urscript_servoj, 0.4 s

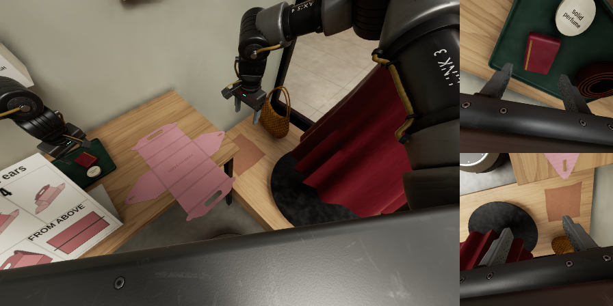R joints 110 9 -128 86 -57 22 40, 580 -133 134, 0 0 -100, 81 59 0, 80. L joints 102 53 -126 94 -66 -14 8, 538 509 65, 17 27 -95, -84 54 0, 74. Torso joints 721. Base. Camera 119 -9 603, 53 -7 -84, -13 -99 0
servoj([1.9238, 0.1628, -2.2270, 1.5005, -0.9975, 0.3816, 0.7017]) # right
rq_move(70) # right
servoj([1.7806, 0.9275, -2.1983, 1.6474, -1.1506, -0.2362, 0.1381]) # left
rq_move(83) # left
set_torso([0.721])
set_base([0.000, 0.000, 0.0000])

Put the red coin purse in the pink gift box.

servoj([1.9222, 0.1620, -2.2272, 1.4999, -0.9970, 0.3803, 0.7027]) # right
servoj([1.6869, 0.9301, -2.1490, 1.6225, -1.1229, -0.2836, 0.1209]) # left
set_torso([0.722])
set_base([0.000, 0.000, 0.0002])
